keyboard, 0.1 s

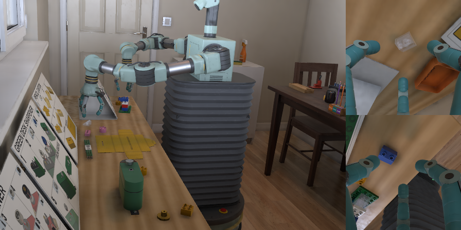R -251 521 2227, 1 100 0, 94 -1 34, 53, tips 0 -46 147, 25 14 151, -25 14 150. L -372 535 1724, -9 100 1, -20 -1 -98, 76, tips 0 46 147, 40 -23 147, -40 -23 146. Base. Camera 598, 2 29 96, 100 -7 0

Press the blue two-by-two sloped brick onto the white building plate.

R> x20 index -5 -3 -2 middle 5 -2 -2
